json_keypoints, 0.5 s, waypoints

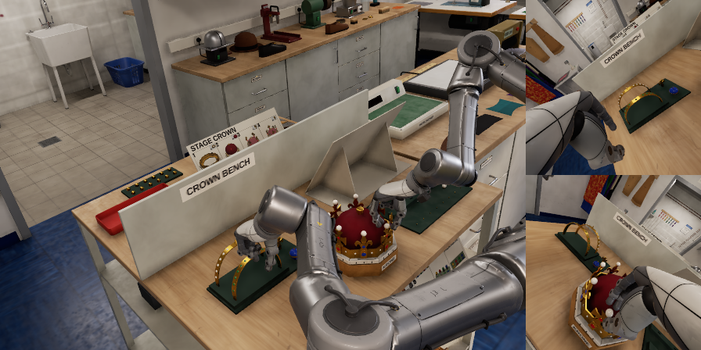R 497 35 1018, 4 3 -100, 97 25 5, 22, tips 15 31 135, 26 69 135, 7 69 135, -11 45 68. L 569 425 1101, 0 0 -100, -100 0 0, 16, tips 15 -28 134, 17 -73 135, 7 -47 80, -11 -44 71. Base. Camera -81 898 1797, 68 -53 -50, -66 -74 -11
{"right": {"points": [491.9, 31.3, 1137.7, 477.0, 29.7, 1016.8, 517.2, 39.9, 1018.8], "thumb": [15.4, 31.4, 134.6], "index": [25.7, 69.3, 135.2], "middle": [7.1, 68.9, 135.5], "ring": [-10.7, 44.7, 67.7]}, "left": {"points": [568.7, 424.8, 1220.6, 550.5, 424.9, 1100.6, 586.6, 425.1, 1100.6], "thumb": [14.9, -27.8, 133.7], "index": [16.6, -73.2, 135.0], "middle": [6.9, -47.0, 80.4], "ring": [-10.9, -43.6, 71.4]}, "base": [0.0, 0.0, 0.000]}

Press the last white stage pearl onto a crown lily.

{"right": {"points": [502.8, -29.7, 1171.2, 488.1, -34.1, 1050.5, 524.6, -18.0, 1052.1], "thumb": [15.5, 32.0, 134.8], "index": [25.7, 69.3, 135.3], "middle": [7.1, 68.6, 135.5], "ring": [-10.7, 43.7, 71.6]}, "left": {"points": [568.2, 424.5, 1220.9, 550.0, 424.7, 1100.9, 586.0, 424.9, 1100.8], "thumb": [15.0, -27.5, 133.7], "index": [16.4, -73.3, 135.0], "middle": [7.0, -47.2, 79.7], "ring": [-10.9, -43.6, 70.7]}}
